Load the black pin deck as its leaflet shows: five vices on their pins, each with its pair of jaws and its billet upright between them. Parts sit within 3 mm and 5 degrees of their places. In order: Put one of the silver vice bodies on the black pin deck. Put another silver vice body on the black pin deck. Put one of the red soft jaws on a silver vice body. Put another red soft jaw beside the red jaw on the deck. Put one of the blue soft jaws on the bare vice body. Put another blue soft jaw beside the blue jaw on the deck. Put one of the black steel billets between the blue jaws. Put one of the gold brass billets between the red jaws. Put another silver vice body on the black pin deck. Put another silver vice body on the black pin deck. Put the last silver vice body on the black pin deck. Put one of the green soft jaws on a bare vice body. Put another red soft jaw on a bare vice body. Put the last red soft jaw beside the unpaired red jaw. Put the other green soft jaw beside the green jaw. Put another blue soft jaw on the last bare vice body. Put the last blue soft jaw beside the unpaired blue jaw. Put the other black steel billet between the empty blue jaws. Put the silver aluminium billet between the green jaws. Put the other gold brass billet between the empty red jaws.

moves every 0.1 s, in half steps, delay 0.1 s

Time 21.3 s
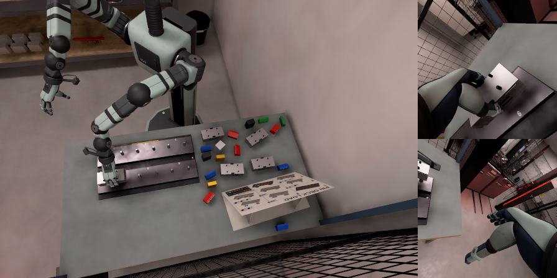C566 R353739389500600500443500418081t513490603i518589604m503590605r489590602e369660474 L405790324499600500482500598050t513494605i517431605m504431605r489431602e447701381

L504524503
L502530504
L501532502
L504528503
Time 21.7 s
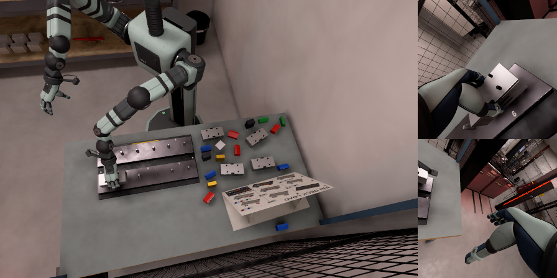C566 R352739389500600500443500418081t513490603i518589604m503590605r489590602e369660474 L405796324499600500482500598050t513494605i517431605m504431605r489431602e446704381

L504518503
L504506503
hold
hold
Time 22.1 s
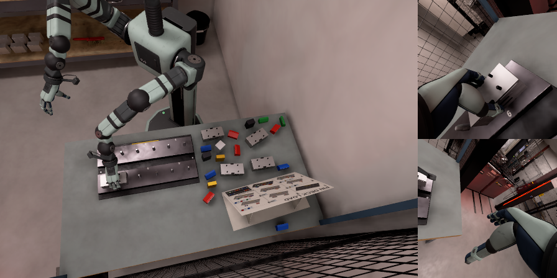C566 R353739390500600500443500418081t513490603i518589604m503590605r489590602e369660474 L405800324499600500482500598050t513494604i517431605m504431605r489431602e445708381

hold
L504502503t499481498i500510499m500506499r500503499
L504500503t501500500i500500501m500501500r500500501
Lt500501500i500499500m500499500r500499500
Lm500499500r500499500
L502500504i500499500m500499500r500499500
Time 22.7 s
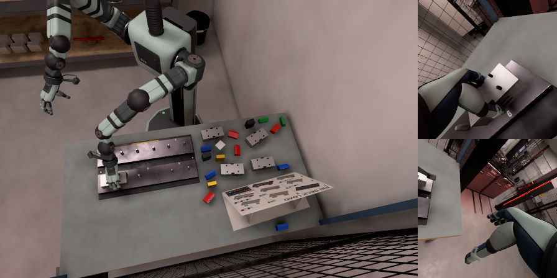C566 R353739389500600500443500418081t513490603i518589604m503590605r489590602e369660474 L405800324499600500482500598054t513497604i517430606m504430605r489430603e445709381

Lt499500500i500499500m500499500r500498500
Lt500504500i500495500m500495500r500495500
Lt500507500i500492500m500491500r500492500
Lt500505500i500492500m500491500
Lt500501500i500496500m500496500
